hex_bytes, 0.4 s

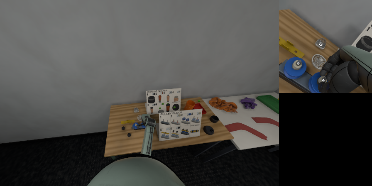R 48 890 486, -1 100 1, -12 -2 99, 13, tips 20 40 148, 30 73 149, 8 72 149, -13 52 67. Base. Head -5 43. Camera 976, 0 69 73, 100 0 0

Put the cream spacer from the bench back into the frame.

7F97F884A800800800DAF7F677182680D86081C80385481C800800800800800800800800
